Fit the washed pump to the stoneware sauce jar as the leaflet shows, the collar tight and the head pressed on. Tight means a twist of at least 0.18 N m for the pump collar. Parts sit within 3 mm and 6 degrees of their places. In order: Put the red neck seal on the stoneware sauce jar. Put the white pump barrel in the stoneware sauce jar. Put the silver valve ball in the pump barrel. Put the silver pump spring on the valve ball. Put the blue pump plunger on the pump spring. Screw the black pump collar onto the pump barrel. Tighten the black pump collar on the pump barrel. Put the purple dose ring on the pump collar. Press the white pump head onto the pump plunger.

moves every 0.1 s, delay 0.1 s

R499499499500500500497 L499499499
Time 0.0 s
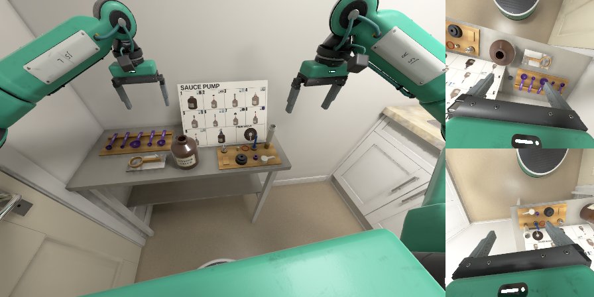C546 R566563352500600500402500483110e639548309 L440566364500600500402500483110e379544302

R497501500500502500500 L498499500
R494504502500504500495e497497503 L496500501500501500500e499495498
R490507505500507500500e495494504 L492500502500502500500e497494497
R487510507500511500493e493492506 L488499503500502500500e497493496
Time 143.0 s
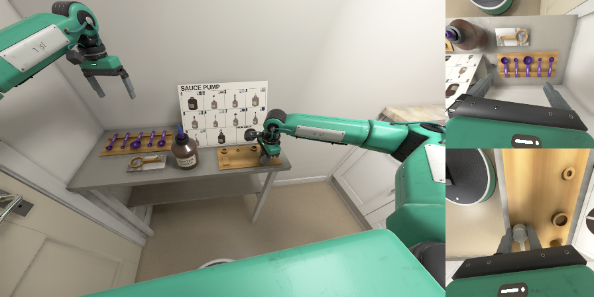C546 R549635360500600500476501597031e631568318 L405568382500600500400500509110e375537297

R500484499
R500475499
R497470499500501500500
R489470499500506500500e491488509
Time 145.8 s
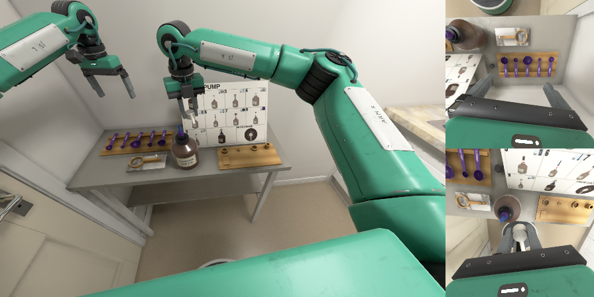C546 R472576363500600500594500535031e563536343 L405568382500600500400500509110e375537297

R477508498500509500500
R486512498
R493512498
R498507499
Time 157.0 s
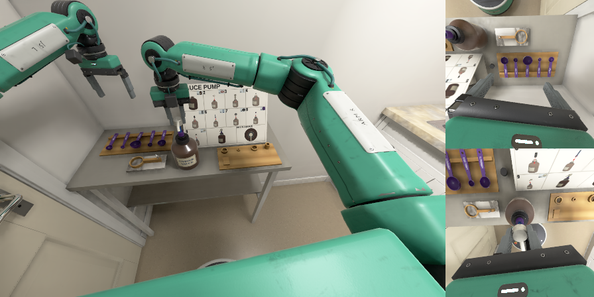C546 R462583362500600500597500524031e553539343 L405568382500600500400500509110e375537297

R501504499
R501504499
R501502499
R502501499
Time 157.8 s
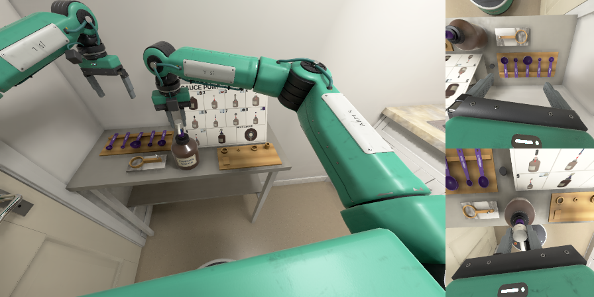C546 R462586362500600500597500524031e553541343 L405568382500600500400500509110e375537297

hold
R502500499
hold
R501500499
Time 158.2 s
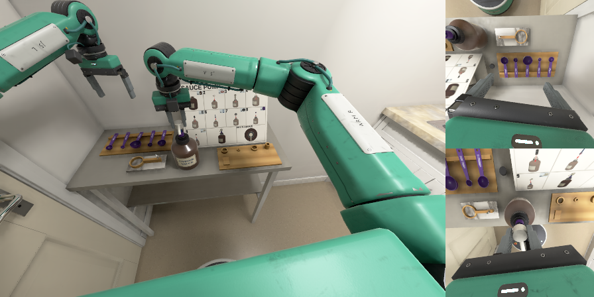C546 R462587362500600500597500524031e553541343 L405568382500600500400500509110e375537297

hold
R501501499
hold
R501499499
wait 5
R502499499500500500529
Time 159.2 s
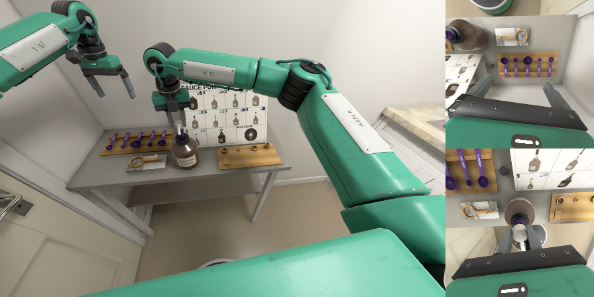C546 R462587363500600500597500524031e553541343 L405568382500600500400500509110e375537297

hold
R501499499
hold
hold
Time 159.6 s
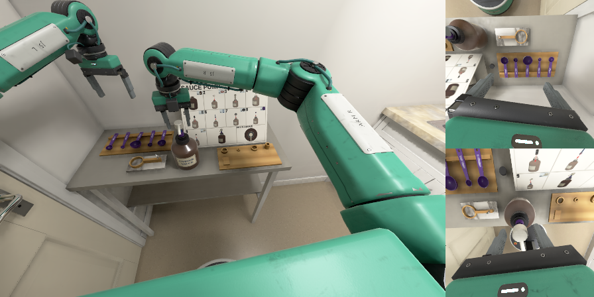C546 R462587363500600500597500524060e553541343 L405568382500600500400500509110e375537297

hold
R502492499500501500506
R502484499500501500517
R501474499
R503469499500500500510
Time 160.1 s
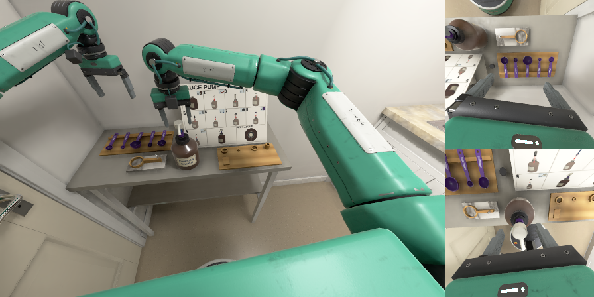C546 R462585363500600500597500524071e552539343 L405568382500600500400500509110e375537297

R510470499
R518476498500500500506
R530484499
R539492498500500500505
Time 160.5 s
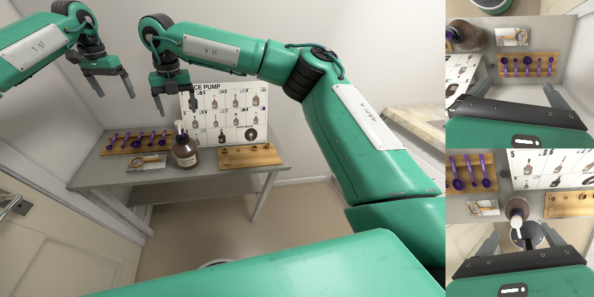C546 R466572362500600500597500524093e555533342 L405568382500600500400500509110e376537297

R544496497
R543497496499500500505
R543498495
R542498495500500500505e539498494
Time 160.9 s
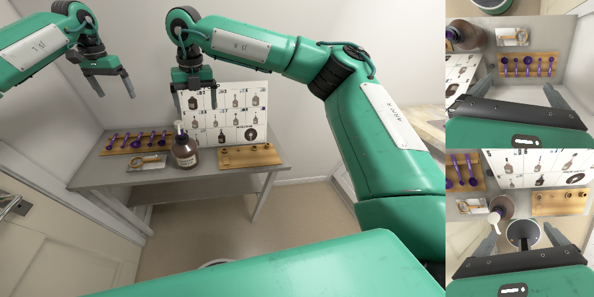C546 R483569361500600500597500524103e572533341 L405568382500600500400500509110e375537297

R540498495e537496492
R535497495
R527498497
R519498498
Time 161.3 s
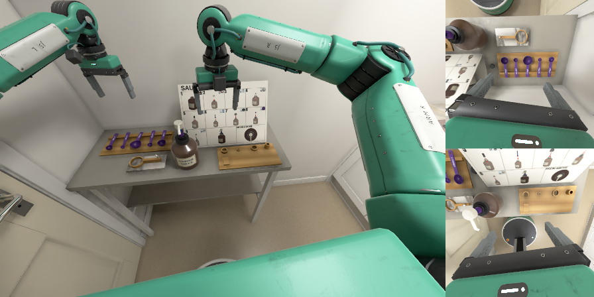C546 R500569360500600500597500524108e588533338 L405568382500600500400500509110e375537297

R510498499
hold
hold
hold
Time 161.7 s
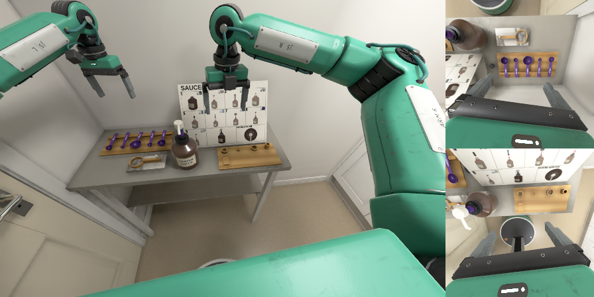C546 R505568360500600500597500524108e593533337 L405568382500600500400500509110e375537297

hold
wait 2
R500500498
hold
hold
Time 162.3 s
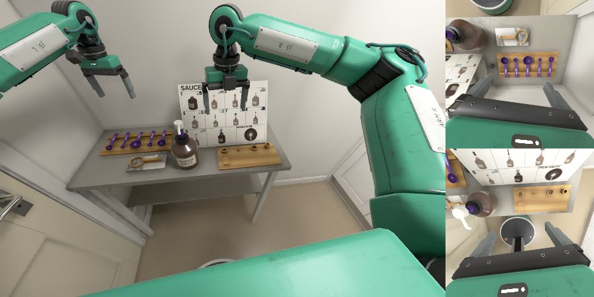C546 R505568359500600500597500524108e593533337 L405568382500600500400500509110e375537297

hold
hold
hold
hold
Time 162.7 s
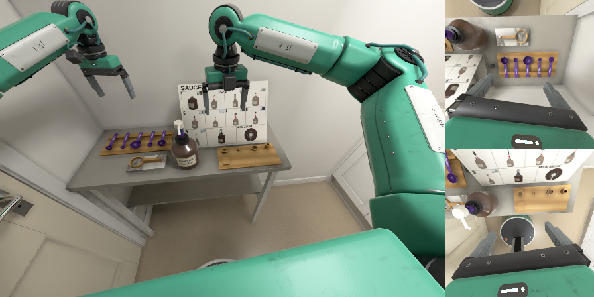C546 R504568359500600500597500524108e593533337 L405568382500600500400500509110e375537297

hold
hold
hold
hold
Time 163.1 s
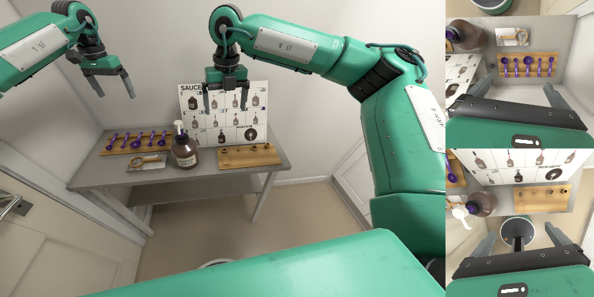C546 R504568359500600500597500524108e593533337 L405568382500600500400500509110e375537297

done
